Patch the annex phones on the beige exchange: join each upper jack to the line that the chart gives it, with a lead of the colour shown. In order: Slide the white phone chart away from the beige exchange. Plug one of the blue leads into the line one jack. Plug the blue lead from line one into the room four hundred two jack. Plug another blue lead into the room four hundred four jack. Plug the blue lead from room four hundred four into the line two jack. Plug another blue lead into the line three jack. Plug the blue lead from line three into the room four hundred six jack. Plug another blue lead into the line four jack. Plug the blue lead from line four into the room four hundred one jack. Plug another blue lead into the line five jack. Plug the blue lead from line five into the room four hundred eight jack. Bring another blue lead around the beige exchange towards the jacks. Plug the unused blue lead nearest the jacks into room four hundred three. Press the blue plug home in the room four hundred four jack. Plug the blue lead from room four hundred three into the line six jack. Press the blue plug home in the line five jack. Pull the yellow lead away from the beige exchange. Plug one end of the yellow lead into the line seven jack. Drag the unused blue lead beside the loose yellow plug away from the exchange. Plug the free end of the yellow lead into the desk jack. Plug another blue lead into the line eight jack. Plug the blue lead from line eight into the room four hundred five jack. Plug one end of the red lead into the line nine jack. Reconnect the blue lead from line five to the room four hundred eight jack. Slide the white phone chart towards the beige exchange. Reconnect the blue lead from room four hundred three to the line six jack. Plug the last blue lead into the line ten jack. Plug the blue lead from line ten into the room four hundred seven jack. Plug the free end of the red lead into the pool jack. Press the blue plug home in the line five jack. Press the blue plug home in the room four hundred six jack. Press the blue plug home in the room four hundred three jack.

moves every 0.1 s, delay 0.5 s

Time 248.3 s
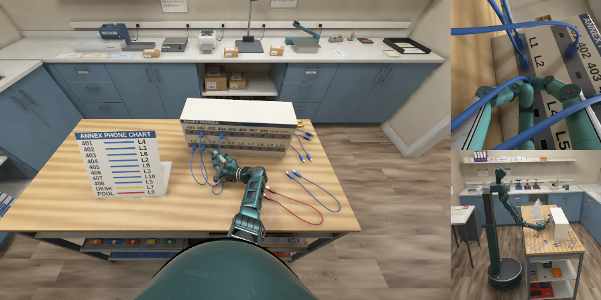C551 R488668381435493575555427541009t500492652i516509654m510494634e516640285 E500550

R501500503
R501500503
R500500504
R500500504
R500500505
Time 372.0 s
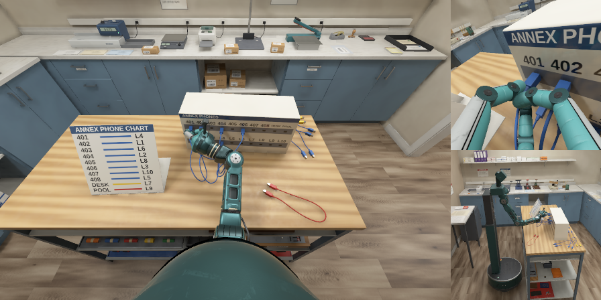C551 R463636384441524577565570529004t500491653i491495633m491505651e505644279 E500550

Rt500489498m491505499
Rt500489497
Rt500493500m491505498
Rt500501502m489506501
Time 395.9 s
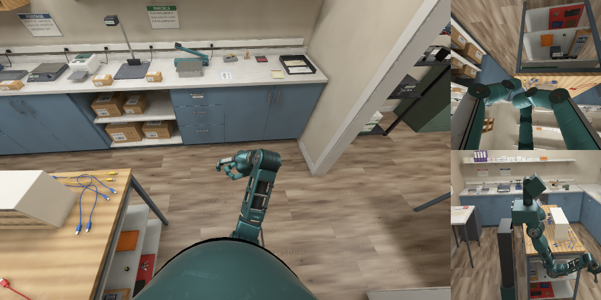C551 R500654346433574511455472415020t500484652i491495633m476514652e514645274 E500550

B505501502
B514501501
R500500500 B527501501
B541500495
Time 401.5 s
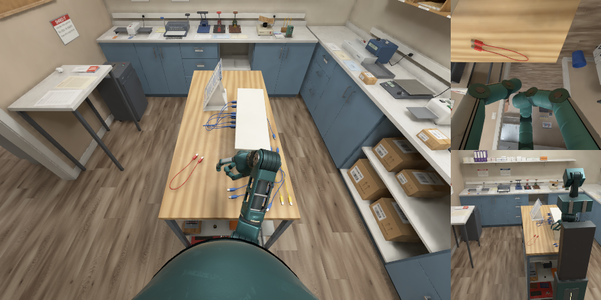C551 R501654346433574511455472415020t500484652i491495633m476514652e514645274 E500550

B500500500
R500500499 B501500500
R500500497 B503500500
R500500495 B505500501
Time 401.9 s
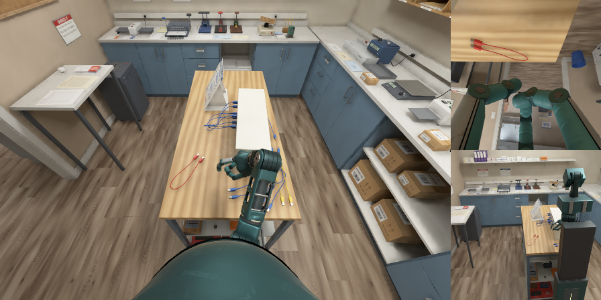C551 R501654346433573511455472415020t500484652i491495633m476514652e514645275 E500550

R500500493 B507500502
R499501491 B509500502
R499500489 B511500502
R499500488 B513500502
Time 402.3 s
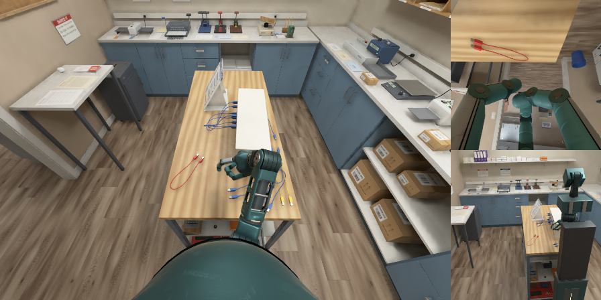C551 R501653346433573511455472415020t500484652i491495633m476514652e514645275 E500550

R500500487 B514500503
R500500486 B515500503
R499500484 B516500503
R499500484 B517500503
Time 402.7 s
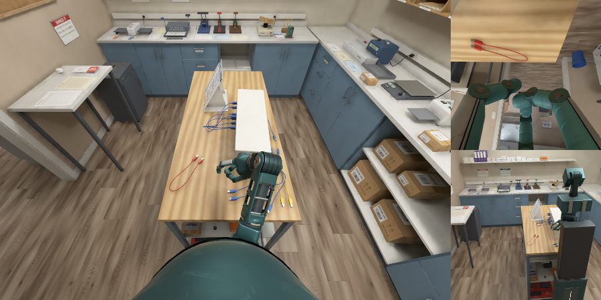C551 R501653343433573511455472415020t500484652i491495633m476514652e514646272 E500550

R500500484 B517500503
R500500484 B516500503
R500500485500499500500 B516500503
R500500485 B515500503
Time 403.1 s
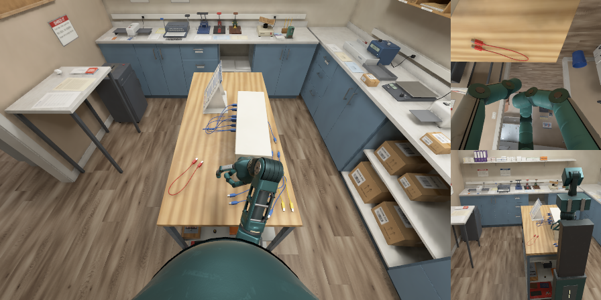C551 R501653338433574511455472415020t500484652i491495633m476514652e513648268 E500550

R500500487 B514500503
R500500488 B512500502
R500500490 B510500501
R501500492 B508500501
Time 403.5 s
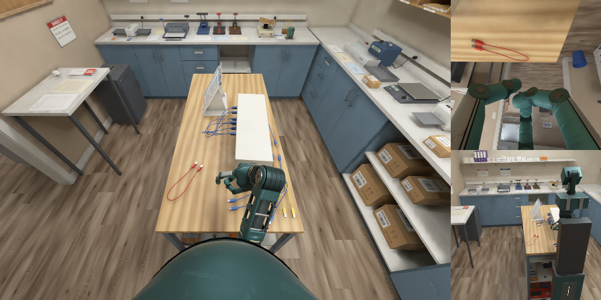C551 R501653331433574511455472415020t500484652i491495633m476514652e512649263 E500550

R501500494 B506500501
R502500496500501500500
R501500498 B501500499
hold
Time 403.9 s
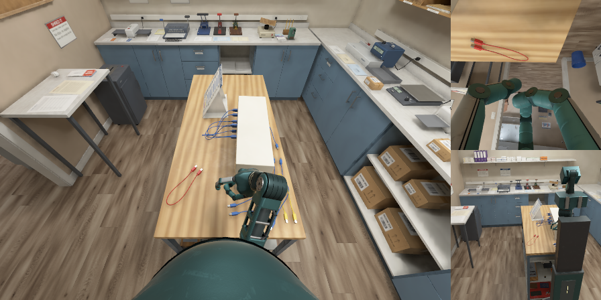C551 R501653325433574511456472415020t500484652i491495633m476514652e511650259 E500550

hold
R501500500
hold
hold
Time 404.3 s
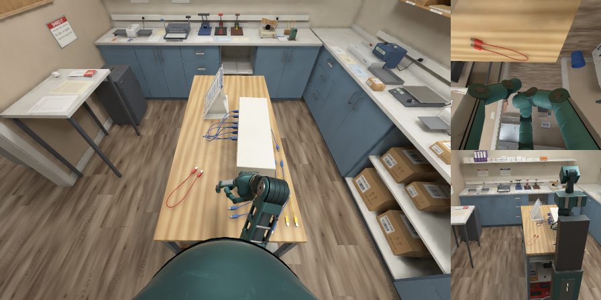C551 R501654323433574511455472415020t500484652i491495633m476514652e510651257 E500550

R499500500
hold
hold
Ri502501504
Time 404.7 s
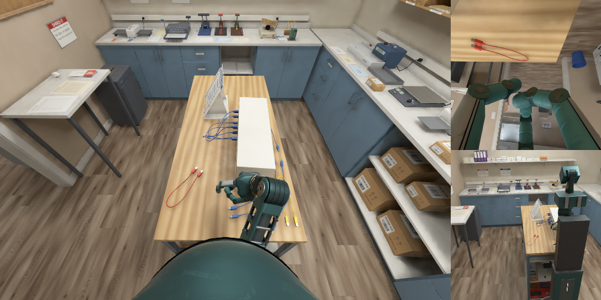C551 R501654323433574511455472415020t500484652i491495633m476514652e510651258 E500550

Ri512507511
Ri516509513
Ri516509511
Ri515509507
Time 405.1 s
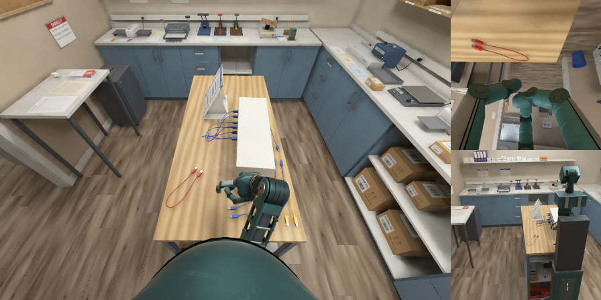C551 R501654323433574511455472415020t500484652i491495633m476514652e510651258 E500550

Ri514508505
Ri514508504
Ri512507502
Ri508504501
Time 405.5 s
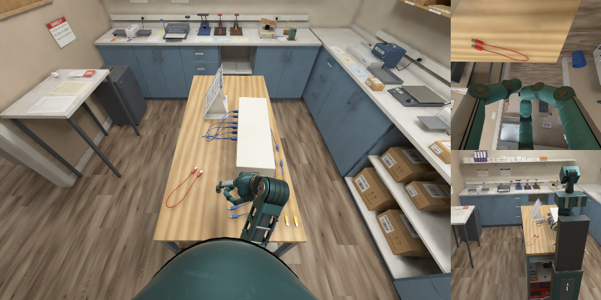C551 R501654323433574511455472415015t500484652i503502645m476514652e510651257 E500550

hold
hold
Rm509495500
Rm515491495
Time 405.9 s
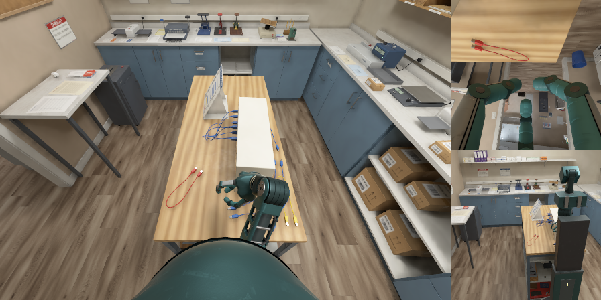C551 R501654323433574511455472415028t500484652i520511652m476514652e510651258 E500550

Rm518490491
Rm517490489
Rm516491488
Rm514492490
Rm510494493
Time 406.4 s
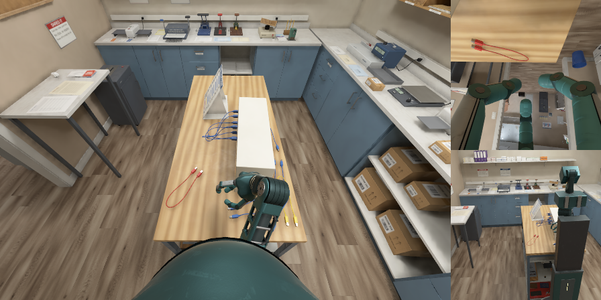C551 R501654323433574511455472415031t500484652i525515652m478513652e510651257 E500550

hold
hold
R503509501498499500500
R506519502495498501500
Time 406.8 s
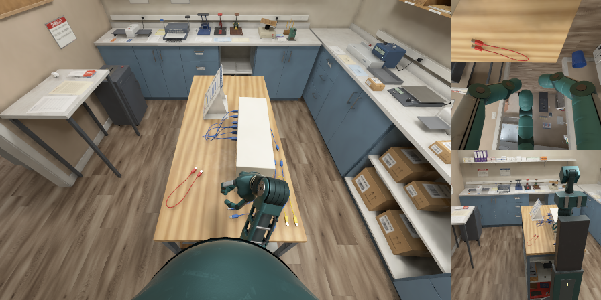C551 R501654323433574511455472415014t500484652i525515652m500500641e510651257 E500550

R510531503492496502500
R512540503491495502500
R514545502491495502500
R514545501491495502500
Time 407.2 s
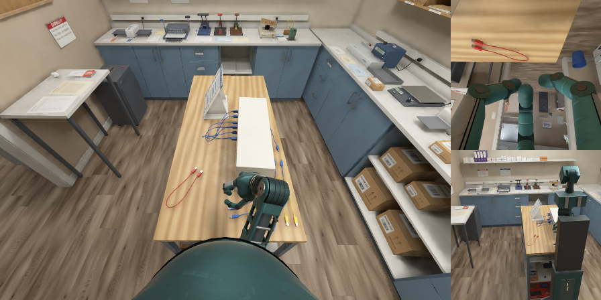C551 R501654323433574511455472415021t500484652i525515652m509495634e510651257 E500550

R514545499492496502500
R514545498493497502500
R514545497494497501500
R513542497495498500500
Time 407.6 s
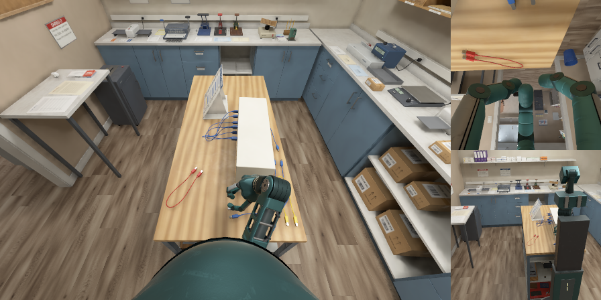C551 R505665323431572500460463416021t500484652i525515652m510494634e511651258 E500550

R510532497497499499500
R506520498498499499500
R502510499
hold
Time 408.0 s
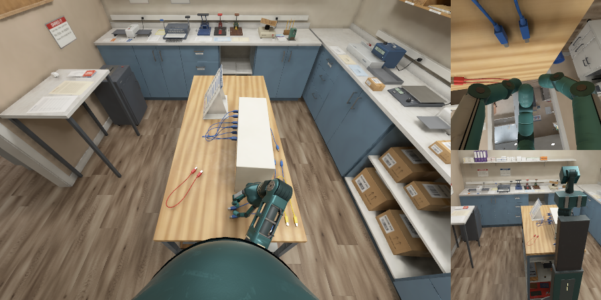C551 R511684323429569487467451419021t500484652i525515652m510494634e513650260 E500550

hold
hold
Rt500508500
hold
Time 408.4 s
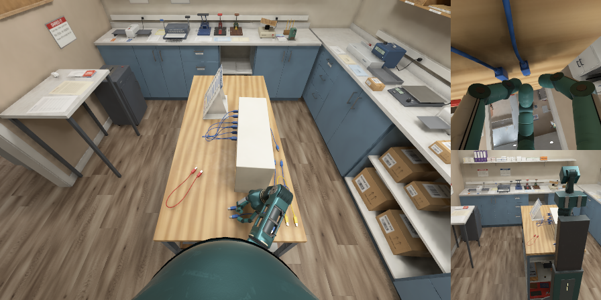C551 R515698322429568481470446421021t500484652i525515652m510494634e515649262 E500550

hold
hold
hold
hold
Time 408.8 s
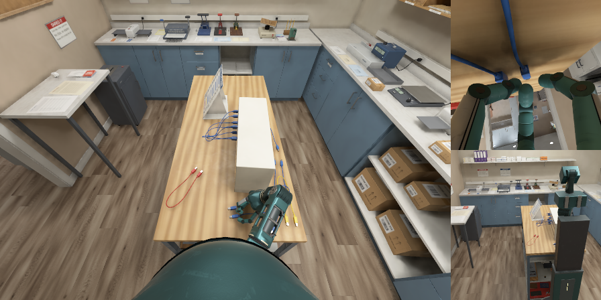C551 R515699322429568481470447421021t500484652i525515652m510494634e516649263 E500550

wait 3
R499501502500502500500
R498503503500504500500
R498506503500504500500
R499508503500503500500
R499509502
R500508501
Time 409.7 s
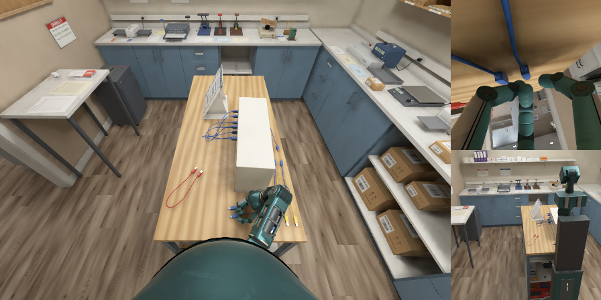C551 R515699322429568481470447421016t500491653i525515652m510494634e515649263 E500550

R500507500
R501505500
R501503499
R501502498
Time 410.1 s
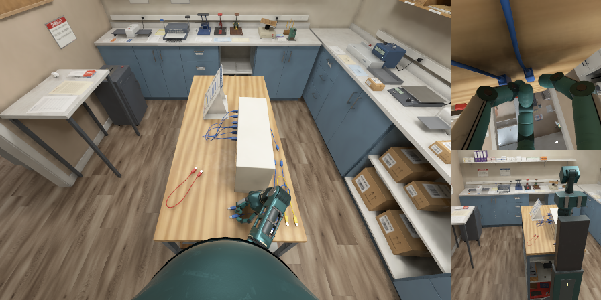C551 R514701323428568485466446423016t500491653i525515652m510494634e515649262 E500550

Ri500500501
hold
Rt500501500i502501502
Ri503502502
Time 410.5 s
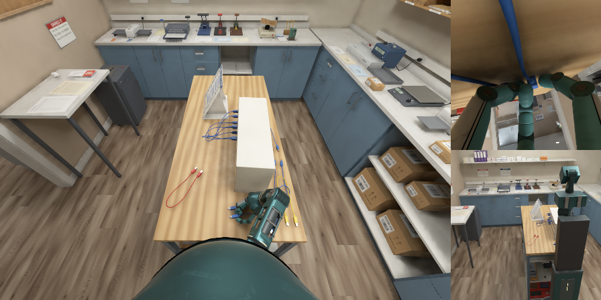C551 R514704323428568485466446423016t500491653i525515652m510494634e515649262 E500550

Ri493496502
Ri490494500
Rt500500499i490494501
Ri488493498
Ri485492495
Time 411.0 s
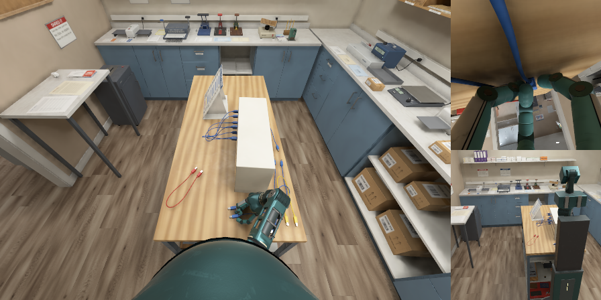C551 R514704323428568485466447423015t500492653i524514652m510494634e515649262 E500550

Rt500502499
Rt500504500
Rt500505500
Rt500506499
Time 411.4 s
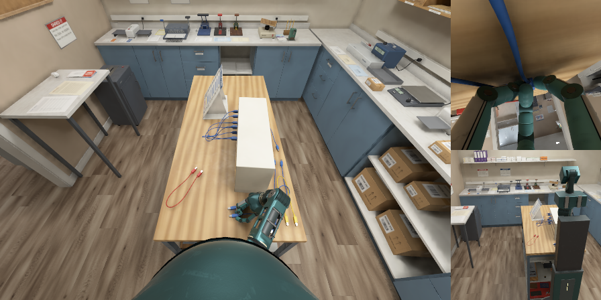C551 R515704323428568485466446423010t500491653i517510655m510494634e515649262 E500550

hold
Rt500506497
Rt500506496
hold
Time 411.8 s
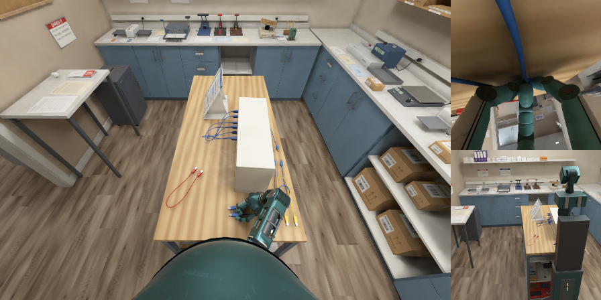C551 R515704323428568485466447423009t500491653i516509655m510494634e515649262 E500550

R499501500
R498495500
R499488500501500500500
R501478499505500501500t500501499
R504470498509500503500t500502499
